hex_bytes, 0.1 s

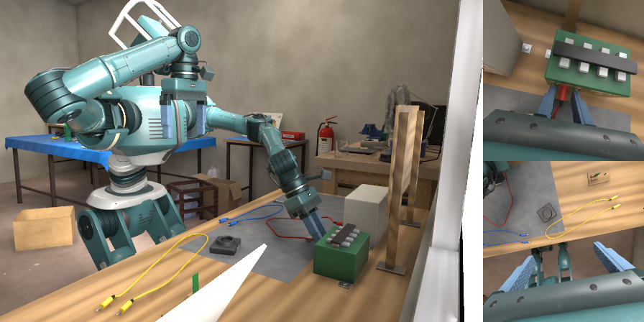R -134 71 818, 0 100 0, -52 0 -85, 110. L 206 328 807, 46 84 -28, -53 0 -85, 30. Base. Camera 375, 0 17 99, 100 -2 0

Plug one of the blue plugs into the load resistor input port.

800800800800800800000826809788800800800BA4800800800
